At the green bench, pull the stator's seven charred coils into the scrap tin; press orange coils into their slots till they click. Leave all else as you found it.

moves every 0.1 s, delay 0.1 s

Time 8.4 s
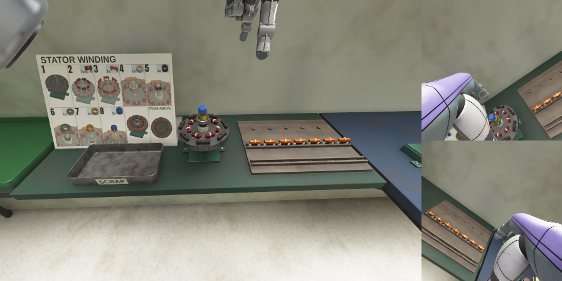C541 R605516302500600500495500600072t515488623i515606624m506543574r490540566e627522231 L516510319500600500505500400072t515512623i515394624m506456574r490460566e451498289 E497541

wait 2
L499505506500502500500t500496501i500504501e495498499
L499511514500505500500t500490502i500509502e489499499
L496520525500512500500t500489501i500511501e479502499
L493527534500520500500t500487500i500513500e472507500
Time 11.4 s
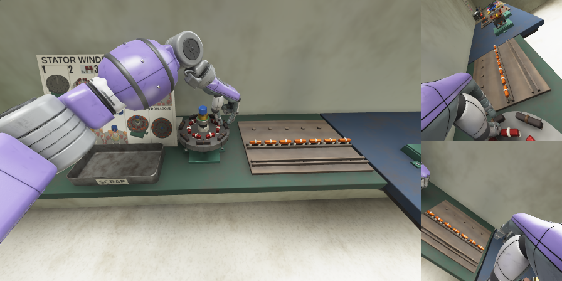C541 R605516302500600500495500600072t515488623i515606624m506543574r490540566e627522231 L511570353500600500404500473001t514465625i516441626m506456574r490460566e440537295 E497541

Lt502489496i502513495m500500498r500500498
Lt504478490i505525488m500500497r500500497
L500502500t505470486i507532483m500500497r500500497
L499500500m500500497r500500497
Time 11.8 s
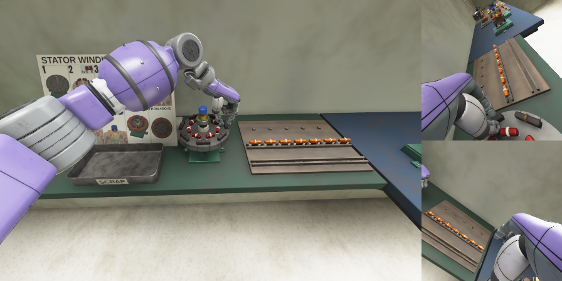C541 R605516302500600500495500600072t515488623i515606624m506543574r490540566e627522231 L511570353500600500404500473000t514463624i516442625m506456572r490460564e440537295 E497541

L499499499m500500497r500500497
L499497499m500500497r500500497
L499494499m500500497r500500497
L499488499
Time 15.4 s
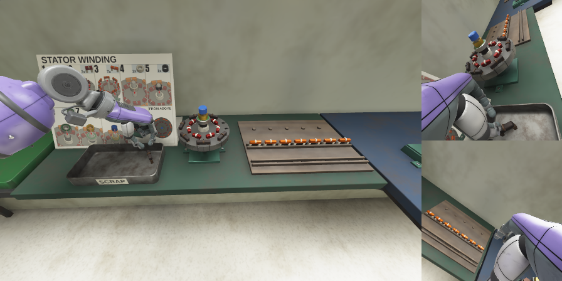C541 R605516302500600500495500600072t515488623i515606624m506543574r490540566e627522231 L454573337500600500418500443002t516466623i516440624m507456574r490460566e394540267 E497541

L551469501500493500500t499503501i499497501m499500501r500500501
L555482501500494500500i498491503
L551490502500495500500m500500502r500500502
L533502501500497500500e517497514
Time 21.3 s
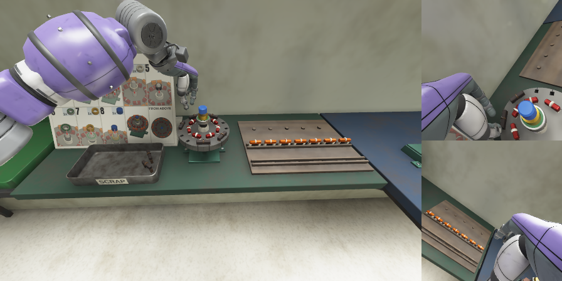C541 R605516302500600500495500600072t515488623i515606624m506543574r490540566e627522231 L490557362500600499458499409006t515468624i516439625m506456574r490460566e429529292 E497541

L533512507
L518518503501499500500
L505517501
L501510500
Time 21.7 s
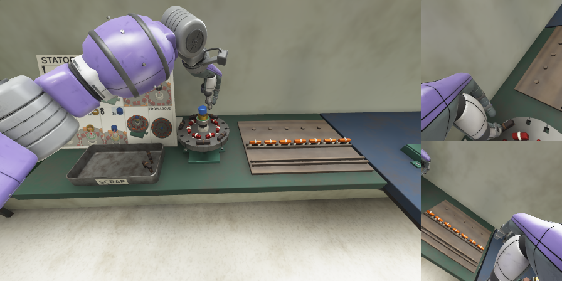C541 R605516302500600500495500600072t515488623i515606624m506543574r490540566e627522231 L502563364500600499461499408006t515468625i516439625m506456574r490460566e437532294 E497541

hold
hold
hold
L500505501
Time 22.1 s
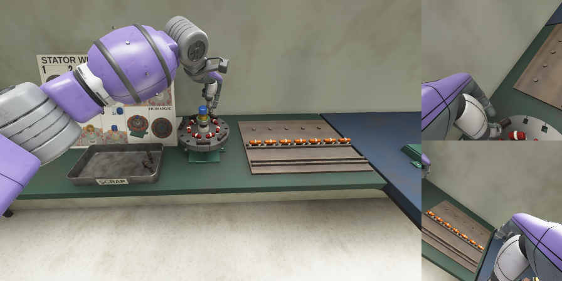C541 R605516302500600500495500600072t515488623i515606624m506543574r490540566e627522231 L502564365500600500461500408006t515468625i516439625m506456574r490460566e436532294 E497541

L499511501
L500515500
L500514500t500496500i500501501
L500510500t500494500i500503501
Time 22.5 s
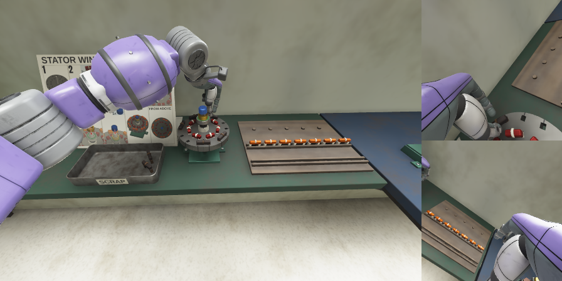C541 R605516302500600500495500600072t515488623i515606624m506543574r490540566e627522231 L502569365500600500461500408005t515467625i516438625m506456574r490460566e436535294 E497541

L500506500t500494500i500505500
Lt500499500i501507500
Lt501494498i501507498
Lt502481493i503518493m500500498r500500498
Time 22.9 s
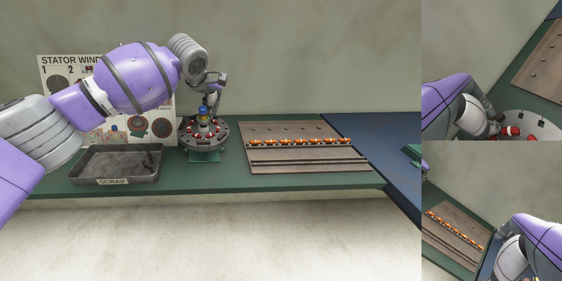C541 R605516302500600500495500600072t515488623i515606624m506543574r490540566e627522231 L502570365500600500461500408001t515465625i516442626m506456574r490460566e436536294 E497541

Lt503470487i505528486m500500497r500500497
L500499499t504467484i506531483m500500497r500500497
L500497499t504467484i506531483m500500497r500500497
L500495499m500500497r500500497
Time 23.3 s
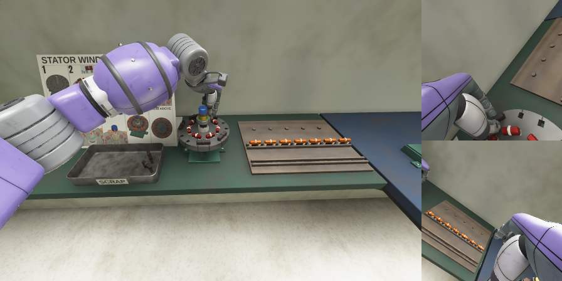C541 R605516302500600500495500600072t515488623i515606624m506543574r490540566e627522231 L501570364500600500461499408000t515463624i516443626m506456570r490460562e436536294 E497541

L499492499i506532483m500500497r500500497
L499487499m500500497r500500497
L498479500
L493474499m500500497r500499497
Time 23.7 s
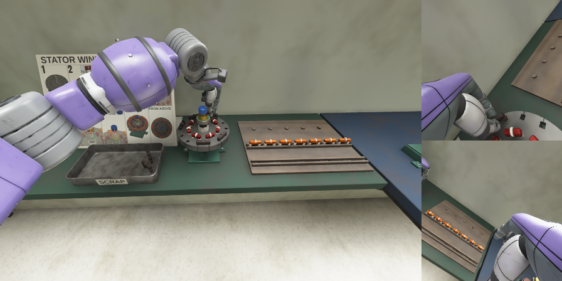C541 R605516302500600500495500600072t515488623i515606624m506543574r490540566e627522232 L501566365500600500461500408000t515463624i516442626m506456567r490460559e436534294 E497541

L485473499500499500500e490484498
L469477495500497500500m500500497e476488494
L454486490500496500500r500499499e462496488
L445495484499495500500e454503482
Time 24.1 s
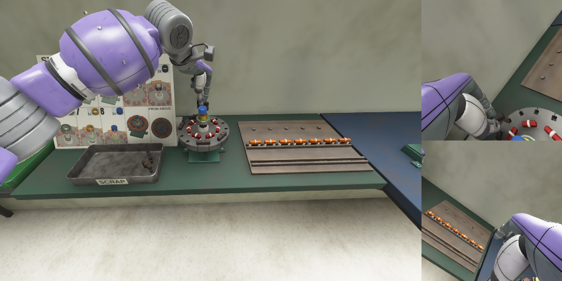C541 R605516302500600500495500600072t515488623i515606624m506543574r490540566e627522231 L486556361500600500465500406000t515463624i516442626m506456564r490458556e426530291 E497541

L442500480499495500500m500499499r500498499e451503477
L440503474500494500500
L442504470500494500500
L443511467499494500500
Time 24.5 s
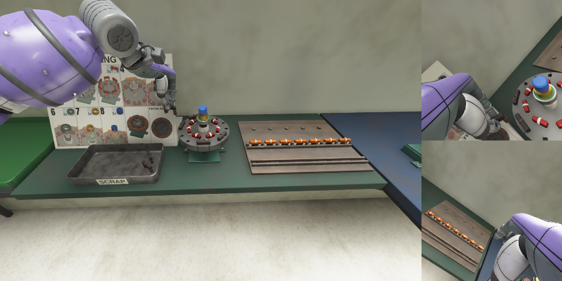C541 R605516302500600500495500600072t515488623i515606624m506543574r490540566e627522231 L463557351500600501472501404000t515463624i516442626m506455563r490457556e404532278 E497541

L449520467499494500500
L457534470499494500500
L468546475499495500500e473513463
L483552484499497500500
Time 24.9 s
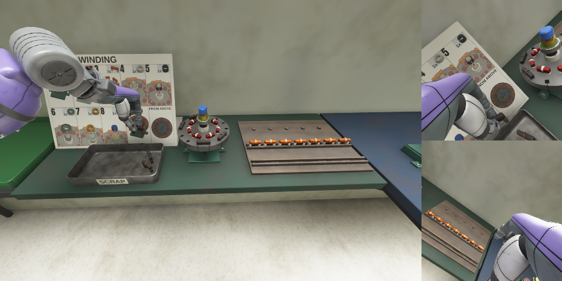C541 R605516302500600500495500600072t515488623i515606624m506543574r490540566e627522231 L444573338500600500481501402000t515463624i516442626m506455563r490456555e389538261 E497541

L495551493499498500500t504476490i505525489
L500541498t501491497i501509497
L499525500t500501500i500499500
L499512500t500501500i500499500
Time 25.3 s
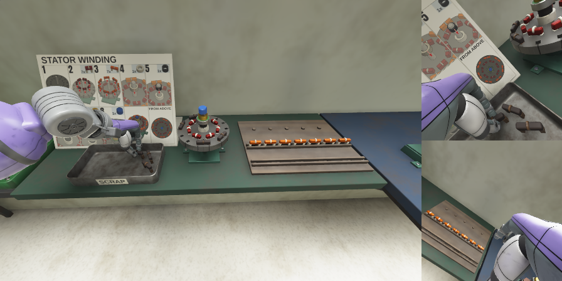C541 R605516302500600500495500600072t515488623i515606624m506543574r490540566e627522231 L443588336500600500482500402002t515465625i516441626m506455563r490456555e387544257 E497541

L500504499t500501500i500499500
Lt500502500i500498500
Lt500505499i499495499m500500502r500501502
Lt500508500i499492499m500499504r500501505
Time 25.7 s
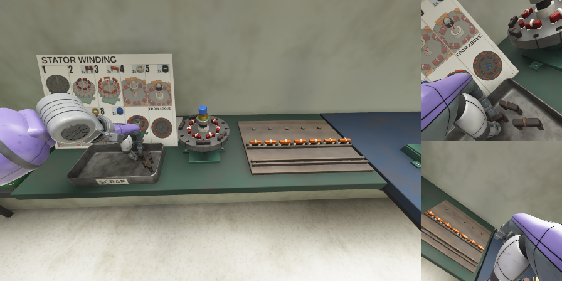C541 R605516302500600500495500600072t515488623i515606624m506543574r490540566e627522231 L443589336500600500482500402007t514468624i515437626m506455564r490457557e387544257 E497541

Li499495499m500501506r500501505
L500497500t501503500i500498500m500501503r500501505
L500493500t501496500i500502500m500502507r500502506
L500483500i500504500m500501506
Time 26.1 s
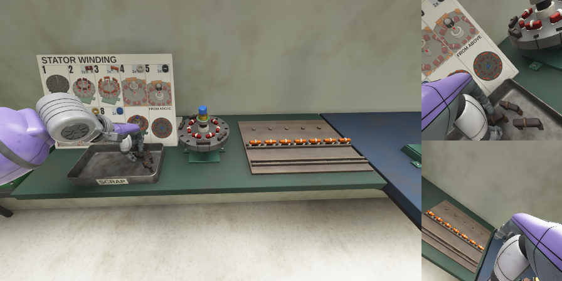C541 R605516302500600500495500600072t515488623i515606624m506543574r490540566e627522231 L443587336500600500482500402010t515471624i515434625m506457571r490459564e387544257 E497541

L502474500i500505500
L511464495500498500500t500493498i501507498m500499501e503485509
L524460489500496500500t500499500i500501500
L538464486500494500500t500495499i501505499
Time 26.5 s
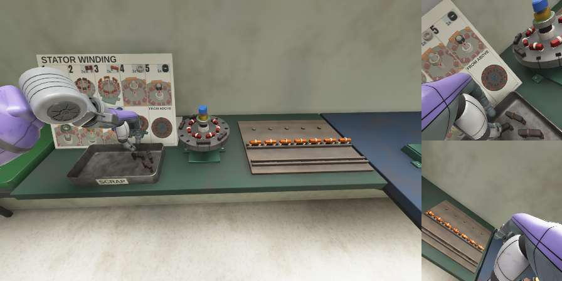C541 R605516302500600500495500600072t515488623i515606624m506543574r490540566e627522231 L451571333500600500486500401003t515466624i516439625m506456574r490460566e388538261 E497541

L549473485500493500500t501490497i502511497m500500497r500500497
L556480487499493501500t500503501i500499501m500500501r500500501
L560484491499492501500i499494502r500500501e544490544
L560487497500492500500m500500502e549488541
